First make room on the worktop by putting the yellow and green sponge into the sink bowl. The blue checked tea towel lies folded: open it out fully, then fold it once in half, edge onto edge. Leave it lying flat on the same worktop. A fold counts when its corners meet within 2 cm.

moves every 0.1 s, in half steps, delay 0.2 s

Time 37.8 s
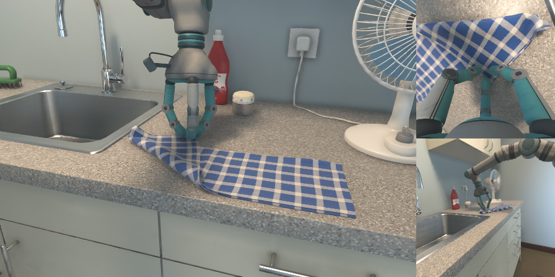C523 R492566419499597475486524596021t500479679i517510678m483510678e447475342

R504514499
R502510501
hold
Rm498502502
Ri501502501m497502502
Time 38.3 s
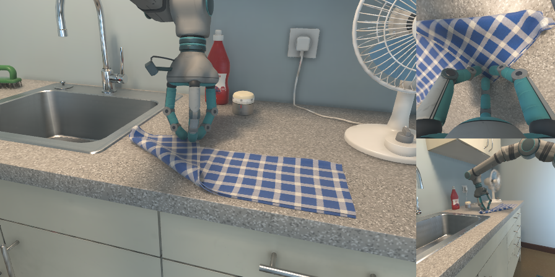C523 R493568419499597476486524596020t500479679i518509678m484509677e448475342

Rm497503502
R499506498t500497500i504504501m493505502
R497506495500494500500i504505501m492506502
R496506493500488500500t500494500i508507501m489508503
R496504493498486499500i508506502m489508503
R496504493498486499500t500494500i511507502m486509503
R496504491500488500500i510506502m486508503
R496504491500488500500t500494500i513506501m484509503
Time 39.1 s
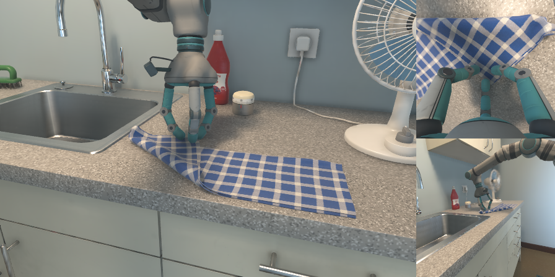C523 R492568418502597476478524595033t500473679i522514678m478513677e446473341

R498504493498490499500i511505501m485508503
R496506493498492499500t500494500i511505501m485509503
R496506491498492499500m486508503
R496506491498492499500t500494500i508504500m485509502
R496506493498494499500m486508502
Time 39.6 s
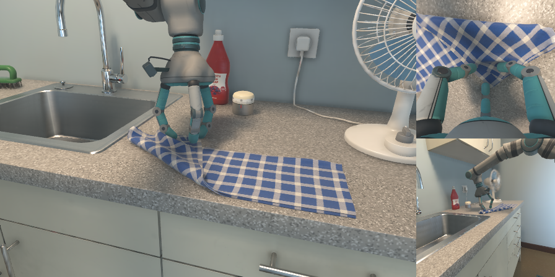C523 R491567416504597476469524592057t500465679i536521679m467519678e445471338

R498506493500494500500t500494500i507503500m485509502
R498506493499494502500m486509502
R496506491498496501500t500493500i506503500m486510502
R496506491498496501500t500495500i501500500
R496506491498496501500t500494500i502501500m487509502
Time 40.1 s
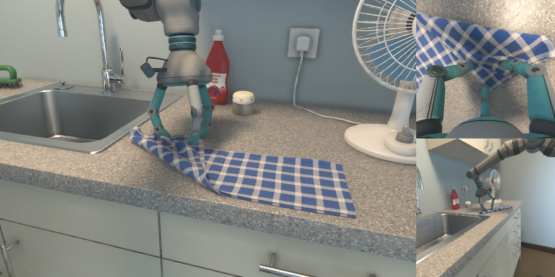C523 R491567415506597477464523590076t500457679i544525679m457524678e444468336

R496506493498496501500
R498506493498496501500i499500500
Rt500499500m493506501
R499506496i498499500m495505502
R499494498m496504502
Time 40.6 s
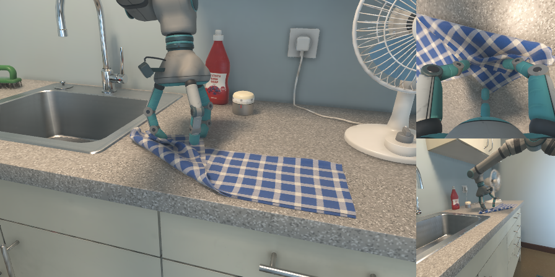C523 R490566413507597478461523589087t500450679i546526679m450528679e443467335

R500480500t500504500i496497500m501501501
R507470506504504501500t500501500i499499500m501499499
R511470511512506503500t500503500i495497499m508495498
R514476518517510505500t500504500i496498500m504497499
R515482521521512506500t500511500i490494500m510493500
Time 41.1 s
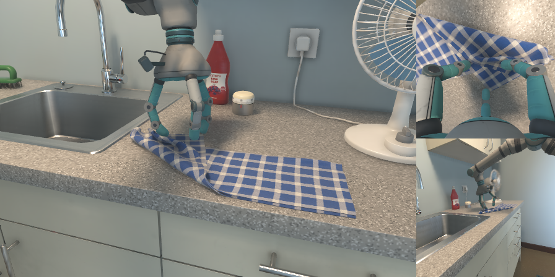C523 R491562414506598480462521590084t500452679i542524679m450530679e444465333

R516486519521510506500t500511500i491495500m510494500
R514490516517508505500t500511500i490494500m510494500
R511494513514506502500t500504500i496498500m511494500
R506494508510506501500t500504500i496498500m511494500
R503494503m502499499
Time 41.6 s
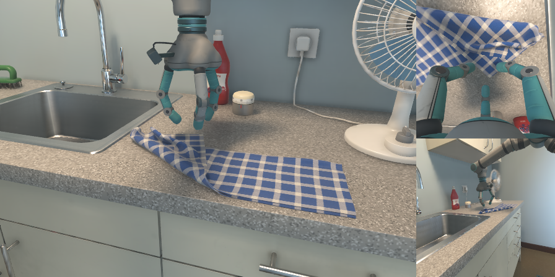C523 R495558419500600497470503595055t500466679i530517679m463521679e446462329

Rt500507498i492496497m504498497
Rt500501499i498499499m503498499
Rt500504499i494497498m509495498
R499502502t500498502i502501502m501499502
R502512509500498500500t500499501i501500501m499501501
